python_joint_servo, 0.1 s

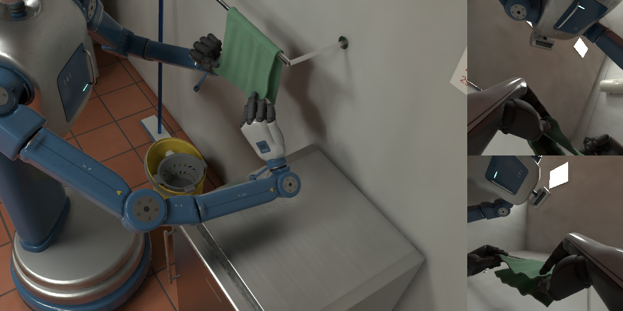R joints 60 12 -68 54 9 95 33, 712 119 1118, -16 95 25, -58 -30 76, 0, tips 22 49 177, 23 78 179, 9 62 106, -14 57 94, -30 55 85. L joints -7 40 -1 114 -2 64 24, 551 250 1116, 63 -70 34, 61 17 -78, 0, tips 20 -55 177, 24 -74 179, 9 -64 89, -15 -60 79, -31 -59 72. Torso joints 364. Camera 846 -1044 2176, -11 65 -75, 98 22 4
right.servo_j([1.052, 0.206, -1.190, 0.935, 0.152, 1.666, 0.580])
right.gripper.move(0.000)
right.move_thumb(0.022, 0.049, 0.177)
right.move_index(0.023, 0.078, 0.179)
right.move_middle(0.009, 0.062, 0.106)
right.move_ring(-0.014, 0.057, 0.094)
right.move_little(-0.030, 0.055, 0.085)
left.servo_j([-0.125, 0.697, -0.023, 1.985, -0.029, 1.119, 0.416])
left.gripper.move(0.000)
left.move_thumb(0.020, -0.055, 0.177)
left.move_index(0.024, -0.074, 0.179)
left.move_middle(0.009, -0.064, 0.089)
left.move_ring(-0.015, -0.060, 0.079)
left.move_little(-0.031, -0.059, 0.072)
torso.move(0.364)

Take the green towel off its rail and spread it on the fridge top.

right.servo_j([1.051, 0.209, -1.190, 0.940, 0.152, 1.665, 0.580])
right.move_thumb(0.022, 0.054, 0.177)
right.move_index(0.024, 0.070, 0.177)
right.move_ring(-0.015, 0.057, 0.094)
right.move_little(-0.030, 0.056, 0.085)
left.move_thumb(0.024, -0.085, 0.166)
left.move_index(0.029, -0.043, 0.165)
left.move_ring(-0.015, -0.061, 0.079)
